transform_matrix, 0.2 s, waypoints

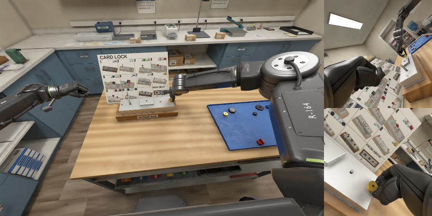R 604 -111 92, 0 -1 -100, 100 -1 0, 4, tips 10 29 102, 17 54 105, 5 37 98, -8 36 47, -18 35 42. L 597 317 172, 29 -62 -73, -24 69 -68, 0, tips 29 -54 85, 17 -35 54, 4 -34 54, -8 -32 49, -19 -32 46. Base. Head -5 48. Camera 132 -10 550, 66 -6 -74, -9 -100 0
right matrix: 0.010 1.000 -0.003 0.604 1.000 -0.010 -0.005 -0.111 -0.005 -0.003 -1.000 0.092; gripper: 0.004; thumb: 0.010 0.029 0.102; index: 0.017 0.054 0.105; middle: 0.005 0.037 0.098; ring: -0.008 0.036 0.047; little: -0.018 0.035 0.042
left matrix: -0.925 -0.242 0.292 0.597 -0.375 0.693 -0.616 0.317 -0.053 -0.679 -0.732 0.172; gripper: 0.000; thumb: 0.029 -0.054 0.085; index: 0.017 -0.035 0.054; middle: 0.004 -0.034 0.054; ring: -0.008 -0.032 0.049; little: -0.019 -0.032 0.046
base: 0.000 0.000 0.000
head: -0.086 0.838

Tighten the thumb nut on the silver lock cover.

right matrix: 0.051 0.999 -0.003 0.604 0.999 -0.051 0.002 -0.104 0.002 -0.003 -1.000 0.092; gripper: 0.000; thumb: 0.017 0.061 0.086; index: 0.016 0.031 0.096; middle: 0.005 0.033 0.098; ring: -0.008 0.035 0.048
left matrix: -0.925 -0.242 0.292 0.597 -0.375 0.691 -0.618 0.319 -0.052 -0.681 -0.730 0.171; thumb: 0.029 -0.055 0.085; index: 0.017 -0.035 0.053; ring: -0.008 -0.032 0.050; little: -0.018 -0.031 0.046
